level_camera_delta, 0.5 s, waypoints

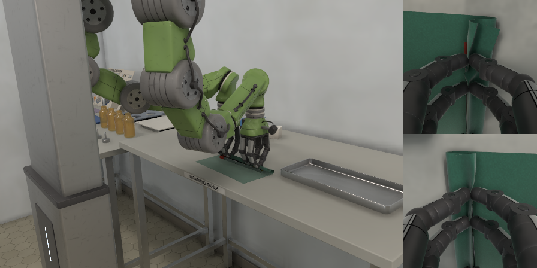R 156 411 1112, 0 100 0, -80 0 -60, 0, tips 18 -6 148, 18 8 148, -18 7 148, -18 -7 148. L 73 412 1223, 0 100 0, 80 0 60, 0, tips 18 6 148, 18 -9 147, -18 -7 148, -18 7 148. Base. Camera 1321, -1 27 96, 100 4 0

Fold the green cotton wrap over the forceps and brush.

R497501497500501500500t500520490i500472485m500473485r500527485 L498501498501501499500t500481490i500527486m500527485r500474485 B500500500
